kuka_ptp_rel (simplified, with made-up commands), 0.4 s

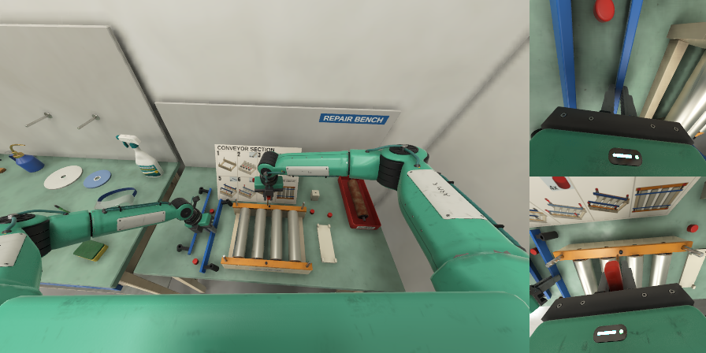R joints 75 18 -102 87 -104 73 -108, 569 -17 1024, 0 1 -100, 2 -100 -1, 15. L joints 53 51 -97 94 82 -42 35, 481 243 882, -2 -37 -93, -7 -93 37, 11. Torso joints 887. Base. Camera 134 1 1674, 65 -1 -76, -1 -100 0

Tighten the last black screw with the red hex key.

R: PTP_REL {A1 1.20, A2 -0.47, A3 -1.60, A4 -0.27, A5 1.42, A6 -1.12, A7 -25.68}
R: GRIP(0.0)
L: GRIP(0.0)
